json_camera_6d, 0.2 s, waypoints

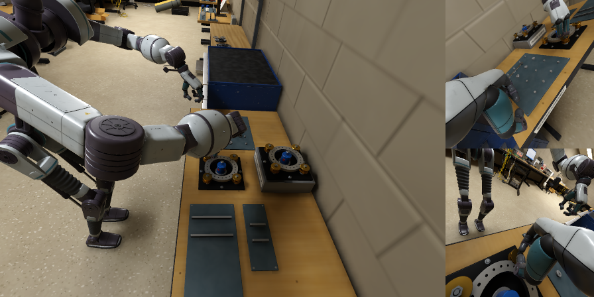R -67 26 1015, -8 76 65, -64 -53 55, 0, tips 24 44 133, 27 71 136, 9 55 84. L -170 -275 1263, -8 75 66, -93 -30 23, 9, tips 24 -37 133, 27 -79 135, 8 -54 93. Base. Camera 1554, 8 -74 -66
{"right": {"position": [-0.067, 0.026, 1.015], "rotation": [-0.761, 0.372, -0.531, -0.644, -0.533, 0.550], "gripper": 0.000, "thumb": [0.024, 0.044, 0.133], "index": [0.027, 0.071, 0.136], "middle": [0.009, 0.055, 0.084]}, "left": {"position": [-0.170, -0.275, 1.263], "rotation": [-0.368, 0.595, -0.715, -0.926, -0.301, 0.226], "gripper": 0.009, "thumb": [0.024, -0.037, 0.133], "index": [0.027, -0.079, 0.135], "middle": [0.008, -0.054, 0.093]}, "base": [0.000, 0.000, 0.000]}

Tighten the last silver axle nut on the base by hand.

{"right": {"position": [-0.065, 0.028, 1.014], "rotation": [-0.996, -0.087, -0.023, 0.041, -0.663, 0.748], "gripper": 0.000, "thumb": [0.025, 0.052, 0.130], "index": [0.029, 0.062, 0.132], "middle": [0.009, 0.056, 0.080]}, "left": {"position": [-0.170, -0.275, 1.263], "rotation": [-0.368, 0.596, -0.714, -0.926, -0.304, 0.224], "gripper": 0.009, "thumb": [0.024, -0.037, 0.133], "index": [0.026, -0.080, 0.135], "middle": [0.008, -0.054, 0.093]}, "base": [0.000, 0.000, 0.000]}
